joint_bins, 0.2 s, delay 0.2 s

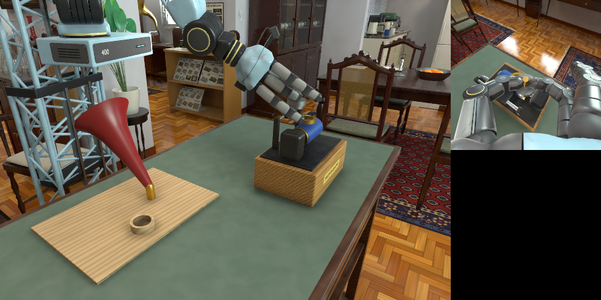R joints 51 48 37 122 152 31 -108, 805 -125 255, 82 21 -53, 24 -97 -1, 6, tips 0 -16 157, 30 94 176, 0 13 160, -30 94 176. Torso joints 678. Base. Camera 863 -894 446, -28 87 -41, 95 31 -1

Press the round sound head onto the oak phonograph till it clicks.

121 130 121 127 126 133 132 0 128 128 128 128 128 128 128 128 128 128 128 128 129 128 128 128
